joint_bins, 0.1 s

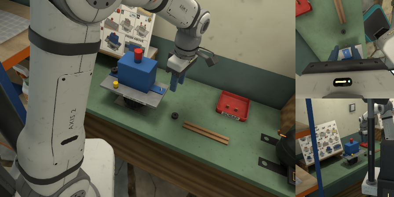R joints -45 13 110 1 57 -93, 380 327 170, -1 0 -100, -66 -75 0, 39. Torso joints 455. Base. Camera 206 -188 648, 11 68 -72, 99 -8 8

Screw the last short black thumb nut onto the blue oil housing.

131 136 133 128 114 115 91 128 128 128 128
